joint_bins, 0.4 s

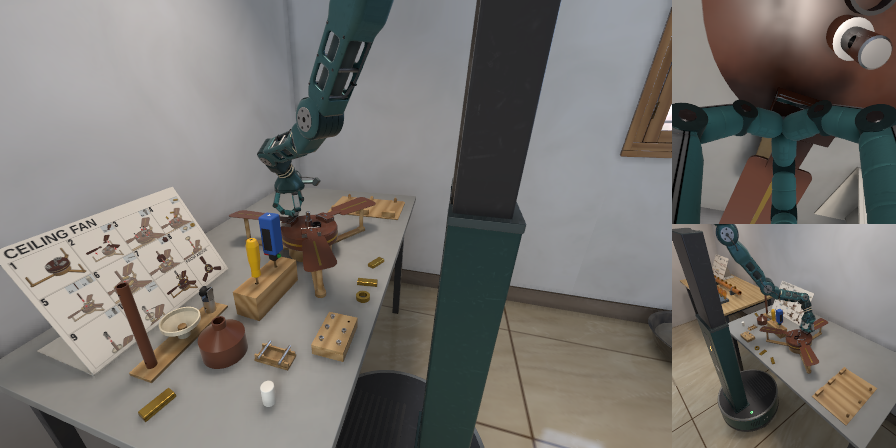R joints 27 25 48 -42 -65 -93, 439 -263 841, 0 0 -100, 15 99 0, 0, tips 0 -10 136, 7 4 134, -7 4 135. Torso joints 842. Base. Camera -65 596 1249, 34 -85 -41, -93 -36 -3

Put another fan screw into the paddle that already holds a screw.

128 128 127 128 129 128 39 128 122 129 134 132 129 122 132 130 128 128 128 128
